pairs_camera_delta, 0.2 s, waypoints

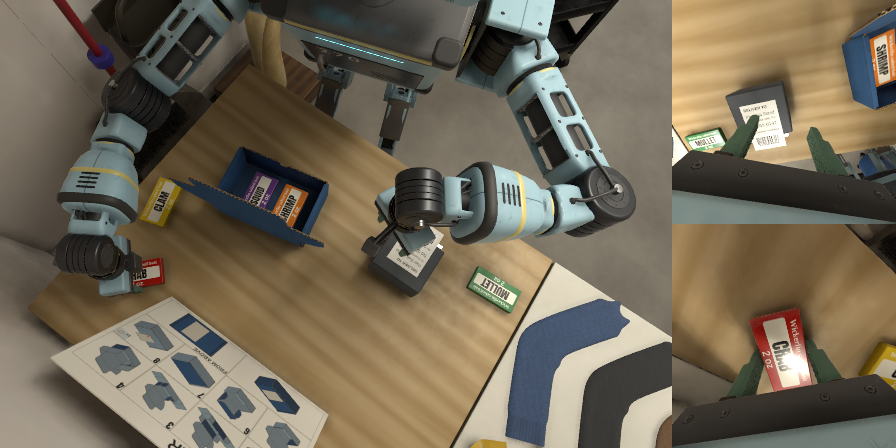R -439 111 937, -5 28 96, -19 -94 27, 58. L 112 20 827, -4 28 96, -50 -84 22, 67. Base. Camera 1766, 4 -28 -96

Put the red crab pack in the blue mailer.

R: position x=-2 y=-13 z=-21 rotation rx=+0.1 ry=-0.2 rz=-0.9 grip=-5 | L: position x=+0 y=+0 z=+0 rotation rx=-0.1 ry=+0.1 rz=-0.3 grip=-1 | base forward=+0 left=+0 turn_left=+0.0
